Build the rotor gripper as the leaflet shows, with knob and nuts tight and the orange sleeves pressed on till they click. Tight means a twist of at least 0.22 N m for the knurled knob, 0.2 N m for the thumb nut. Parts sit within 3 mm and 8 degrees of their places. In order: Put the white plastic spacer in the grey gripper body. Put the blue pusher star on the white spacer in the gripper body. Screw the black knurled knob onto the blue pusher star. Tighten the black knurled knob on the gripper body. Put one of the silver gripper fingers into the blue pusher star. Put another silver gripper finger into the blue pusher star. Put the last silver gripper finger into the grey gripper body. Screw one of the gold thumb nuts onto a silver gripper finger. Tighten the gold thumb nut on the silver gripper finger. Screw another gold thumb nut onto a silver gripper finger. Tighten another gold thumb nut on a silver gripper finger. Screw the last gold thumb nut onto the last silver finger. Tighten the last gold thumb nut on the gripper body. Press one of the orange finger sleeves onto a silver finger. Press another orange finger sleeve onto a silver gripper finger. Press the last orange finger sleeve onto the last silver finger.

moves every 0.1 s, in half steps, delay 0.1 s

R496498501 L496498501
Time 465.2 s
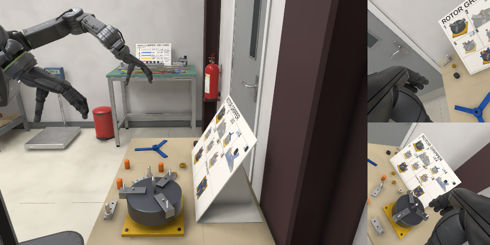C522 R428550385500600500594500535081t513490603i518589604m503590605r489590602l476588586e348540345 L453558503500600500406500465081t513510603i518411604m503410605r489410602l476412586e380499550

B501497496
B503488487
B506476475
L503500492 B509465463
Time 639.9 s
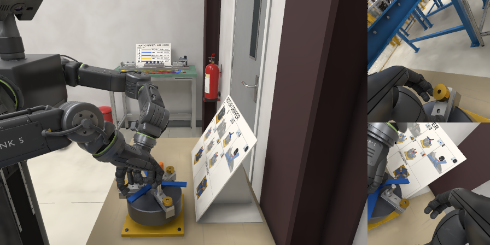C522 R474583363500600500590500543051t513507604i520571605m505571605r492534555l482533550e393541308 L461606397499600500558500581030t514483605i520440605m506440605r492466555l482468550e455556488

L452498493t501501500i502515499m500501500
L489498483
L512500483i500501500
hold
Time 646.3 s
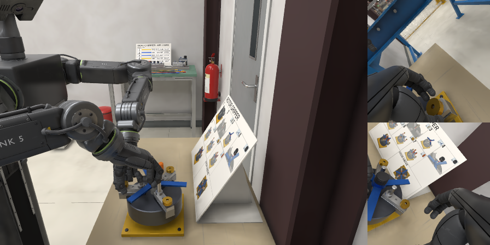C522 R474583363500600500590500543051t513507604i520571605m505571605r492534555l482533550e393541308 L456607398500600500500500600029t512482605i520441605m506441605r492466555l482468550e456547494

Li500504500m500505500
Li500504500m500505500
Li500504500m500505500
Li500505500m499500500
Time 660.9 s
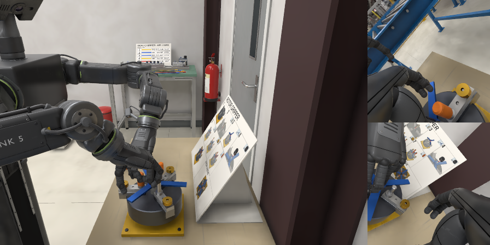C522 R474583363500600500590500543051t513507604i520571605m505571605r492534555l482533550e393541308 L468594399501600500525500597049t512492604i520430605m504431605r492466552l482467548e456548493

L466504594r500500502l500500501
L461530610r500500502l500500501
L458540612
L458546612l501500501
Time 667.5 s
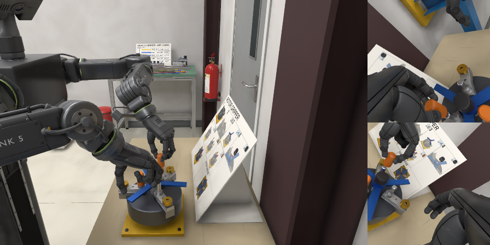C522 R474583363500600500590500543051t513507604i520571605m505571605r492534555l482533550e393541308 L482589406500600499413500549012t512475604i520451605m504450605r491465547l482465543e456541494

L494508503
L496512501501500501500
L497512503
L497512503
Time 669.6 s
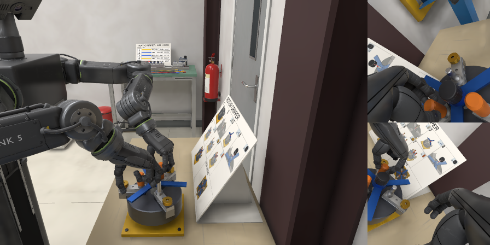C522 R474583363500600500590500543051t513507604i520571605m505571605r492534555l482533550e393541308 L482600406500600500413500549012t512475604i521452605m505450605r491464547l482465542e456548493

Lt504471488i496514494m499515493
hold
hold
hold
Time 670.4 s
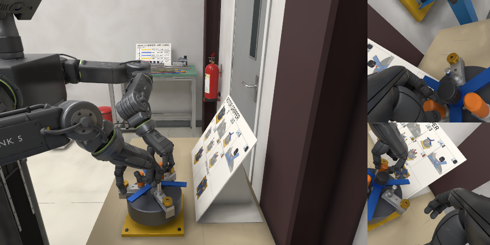C522 R474583363500600500590500543051t513507604i520571605m505571605r492534555l482533550e393541308 L482601406500600500413500549012t511476604i518453605m503451605r491464547l482465542e456547493

L499490504
hold
hold
Rt500501500 L499496504t503477492i499512495m501511495
Lt501492498i500504498m501504498
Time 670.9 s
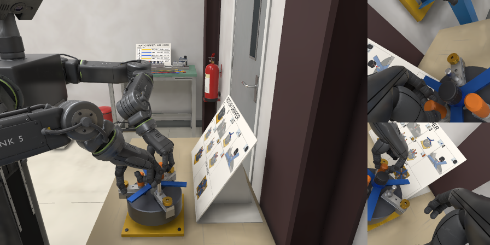C522 R474583363500600500590500543051t513507604i520571605m505571605r492534555l482533550e393541308 L482600406500600501413500549012t511476604i518452605m503451605r491464547l482465542e456547493

Lt500501500i500499500m500499500
Lt500501500i499499500
Lt500502500i499499500m499499500
Li499498500m499498500
L497494503t500505499i499494499m500494499r500501501l500500501
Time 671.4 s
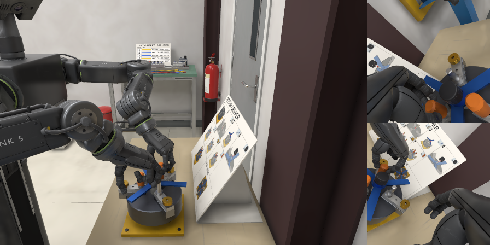C522 R474583363500600500590500543050t513508604i520571605m505571605r492534555l482533550e393541308 L482600406500600501413500549017t512478605i518449606m503449606r491464547l482465542e456547493

R497498508 L497488503t500508500i500486499m501489500l501502502
R492498532 L499472501t501512500i501483499m502485500r500500504l500501503
R487498562500498500500 L497456508499500499500t501510500i502486500m502486500r500501503l500501505
R480498594 L495448538499498499500r500501506l500501504e498468535
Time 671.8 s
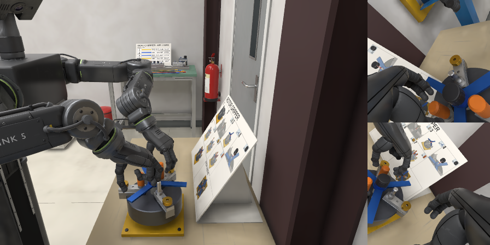C522 R473583366500600500590500543050t513508604i520571605m505571605r492534555l482533550e394540308 L482597406500600501413500549041t512488604i518434605m504435605r491465549l482466545e456546494

R477498614500498500500 L491452575499496499500l500500503e490444568
R475500627500498500500 L487462607r500500504e481446599
R476504628500496500500 L483474627500496500500l501500501e471462614
R480510630 L483480635501496501500r500500501
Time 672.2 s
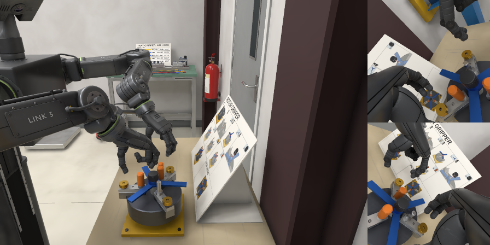C522 R470583383500600499590500544050t513508604i520571605m505571605r492534555l482533550e405536312 L481590417501600500412501548051t512492604i520429605m505429605r492466554l481467549e454538504

R485518628501496499500 L483486635501496501500
R490530626e617476582 L483486635501496501500l500500501
R496538623501496499500 L482486637501496501500
R502550617 L483488638501496501500
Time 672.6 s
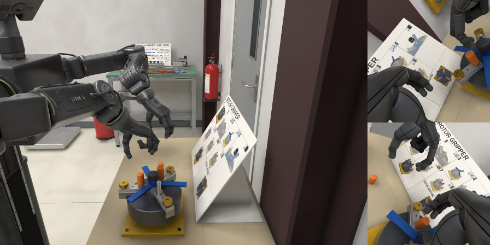C522 R468587408500600499589500546050t513508604i520571605m505571605r492534555l482533550e426530323 L478586443501600499411501545051t512493604i520429605m505429605r492466555l482467550e446536526

R509558613501496501500 L483488638501496501500
R515566608e586534604 L482488637501496501500
R519572604501496499500e573542602 L483486635501496501500
R521576599e562548602 L483486633501496501500
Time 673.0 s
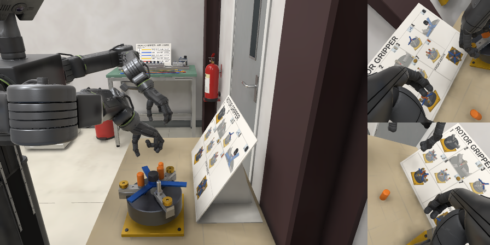C522 R470598429499600499588501548050t513508604i520571605m505571605r492534555l482533550e444533342 L475584468501600499410501543051t512493604i520429605m505429605r492466555l482467550e430537547

R521576597e552552603 L483488627501496501500
R522574595501498499500 L485490609501496501500
R522572590 L488492583
R518562574501498499500 L493496548501498501500
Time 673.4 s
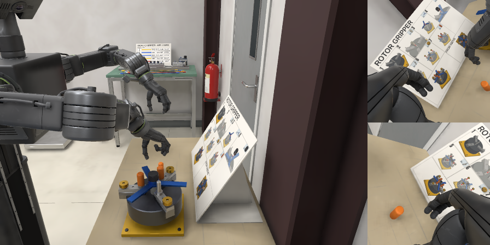C522 R474611447499600499587501550050t513508604i520571605m505571605r492534555l482533550e454541361 L473582489501600500409501541051t512493604i520429605m505429605r492466555l482467550e409538560

R516548554
R511526529
R504512510 L497498497
hold
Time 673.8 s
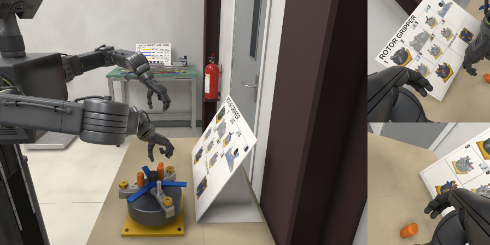C522 R476619456500600499586501550050t513508604i520571605m505571605r492534555l482533550e456549372 L472582493500600500409500541051t512493604i520429605m505429605r492466555l482467550e404538562

hold
hold
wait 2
R501498496 L499498496
hold
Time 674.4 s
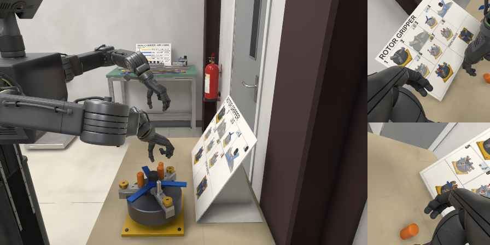C522 R476619456500600500586500550050t513508604i520571605m505571605r492534555l482533550e456549373 L472582494500600500409500541051t512493604i520429605m505429605r492466555l482467550e404538562

R500498494 L499498496
R499498496
hold
hold
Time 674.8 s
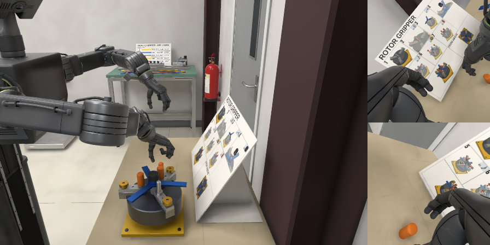C522 R477619456500600500586500550050t513508604i520571605m505571605r492534555l482533550e456549372 L472582493500600500409500541051t512493604i520429605m505429605r492466555l482467550e404538562

R499508504t500504500i500497500m500497500
R498520507t500506500i500495500m500495500
R498532510i500495500
R497536508t500505500i500495500m500495500
R499534504i500495500m500495500
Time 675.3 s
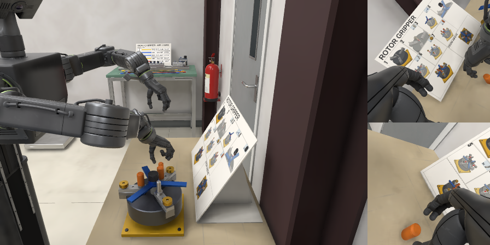C522 R477622457500600499586500550041t513513604i520566605m505567605r492534555l482533550e456552374 L472582493500600500409500541051t512493604i520429605m505429605r492466555l482467550e404538562

R497526500t500504500i500495500m500495500
Ri500495500m500496500
R497506497t500503500i500495500m500496500
Rt500503500i500495500m500496500
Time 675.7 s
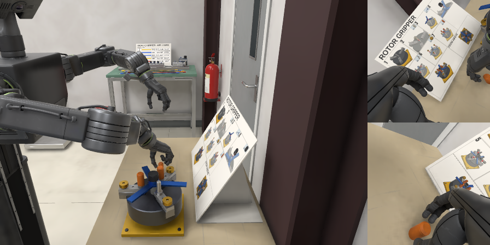C522 R477627458500600500586500550032t513517604i520561605m505561605r492534555l482533550e456555375 L472582493500600500409500541051t512493604i520429605m505429605r492466555l482467550e404538562

R499500499i500495500m500496500
Rt500503500i500495500m500496500
Rt500503500i500495500m500496500
Rt500503500i500495500m500496500
